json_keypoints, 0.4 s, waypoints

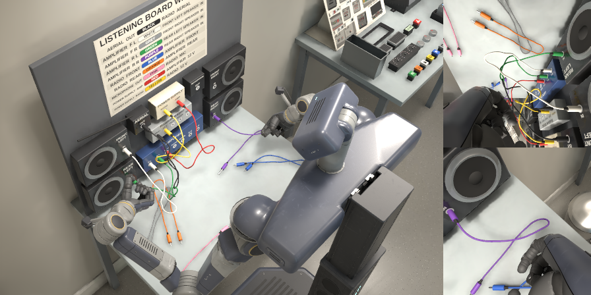R 435 -251 137, 21 78 -60, 51 -61 -61, 12, tips 17 28 106, 18 66 107, 6 43 74, -10 41 66, -22 39 60. L 490 272 329, 67 -73 12, 21 35 91, 12, tips 18 -28 106, 18 -67 108, 7 -44 74, -10 -40 66, -21 -39 59. Base. Camera -272 718 1571, 42 -45 -79, -71 -70 2
{"right": {"points": [409.6, -344.0, 208.1, 426.5, -241.2, 146.4, 442.7, -260.7, 126.7], "thumb": [17.2, 27.6, 106.3], "index": [17.5, 66.2, 107.3], "middle": [6.4, 43.2, 74.4], "ring": [-9.7, 40.6, 66.1], "little": [-21.7, 39.3, 59.5]}, "left": {"points": [409.5, 360.5, 314.3, 493.0, 278.0, 344.1, 486.1, 266.7, 314.4], "thumb": [17.7, -27.7, 106.1], "index": [17.7, -66.7, 107.9], "middle": [6.6, -43.6, 74.1], "ring": [-9.6, -39.9, 65.7], "little": [-21.2, -38.8, 59.3]}, "base": [0.0, 0.0, 0.000]}

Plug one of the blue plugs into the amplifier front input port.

{"right": {"points": [398.7, -281.4, 209.6, 412.4, -194.2, 126.8, 433.6, -215.1, 114.5], "thumb": [17.1, 27.0, 106.5], "index": [17.5, 66.1, 107.3], "middle": [6.4, 43.9, 73.7], "ring": [-9.7, 40.7, 66.2], "little": [-21.4, 39.5, 59.0]}, "left": {"points": [409.7, 361.1, 314.1, 493.1, 278.5, 343.7, 486.4, 267.4, 314.3], "thumb": [17.6, -28.1, 106.0], "index": [18.0, -66.8, 107.1], "middle": [6.7, -43.6, 74.2], "ring": [-9.6, -39.8, 65.6], "little": [-21.0, -38.7, 59.3]}}
